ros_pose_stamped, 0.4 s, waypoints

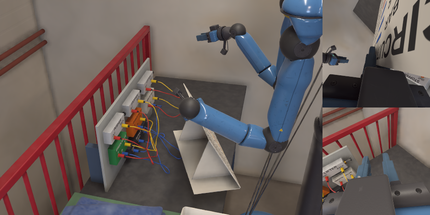R 483 -430 472, 83 -44 -35, -47 -88 0, 28. L 413 72 352, 4 -83 -56, 78 37 -50, 7. Base. Camera 194 1325 1157, 24 -82 -53, -96 -26 -3
right_pose: {position: {x: 0.4834, y: -0.4303, z: 0.4721}, orientation: {x: 0.796, y: -0.199, z: 0.554, w: 0.139}}
right_gripper: {position: 0.0280}
left_pose: {position: {x: 0.4131, y: 0.0716, z: 0.3519}, orientation: {x: 0.377, y: 0.798, z: -0.415, w: 0.220}}
left_gripper: {position: 0.0068}
base: {forward: 0.0000, left: 0.0000, turn_left: 0.000}

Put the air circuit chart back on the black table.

right_pose: {position: {x: 0.4837, y: -0.4304, z: 0.4721}, orientation: {x: 0.796, y: -0.199, z: 0.554, w: 0.139}}
left_pose: {position: {x: 0.4154, y: -0.0767, z: 0.3043}, orientation: {x: 0.513, y: 0.718, z: -0.448, w: 0.145}}
left_gripper: {position: 0.0002}
